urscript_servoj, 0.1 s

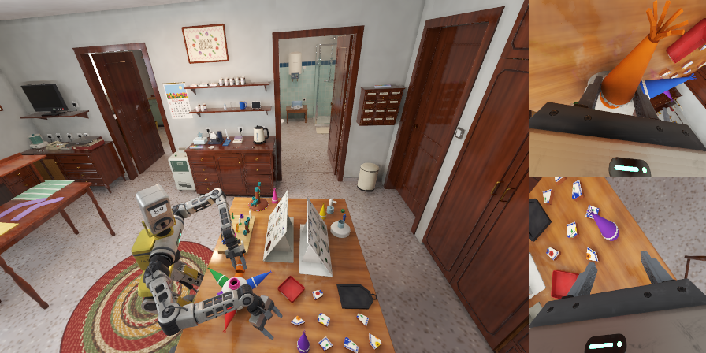R joints 111 63 -106 74 -100 68 50, 583 -493 156, 50 -21 -84, -57 -81 -14, 78. L joints 108 9 -109 96 -87 35 152, 443 -144 101, 23 -59 -77, 81 -32 49, 53. Torso joints 301. Base. Camera 542 -973 1176, 8 86 -51, 99 -12 -6
servoj([1.9337, 1.1022, -1.8524, 1.2918, -1.7487, 1.1788, 0.8786]) # right
rq_move(74) # right
servoj([1.8907, 0.1527, -1.9032, 1.6721, -1.5198, 0.6148, 2.6483]) # left
rq_move(132) # left
set_torso([0.301])
set_base([0.000, 0.000, 0.0000])

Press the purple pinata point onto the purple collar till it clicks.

servoj([1.8387, 1.0448, -1.8691, 1.2124, -1.8347, 0.9973, 0.8130]) # right
servoj([1.8909, 0.1532, -1.9023, 1.6727, -1.5189, 0.6159, 2.6454]) # left
rq_move(159) # left
set_base([0.000, 0.000, 0.0002])
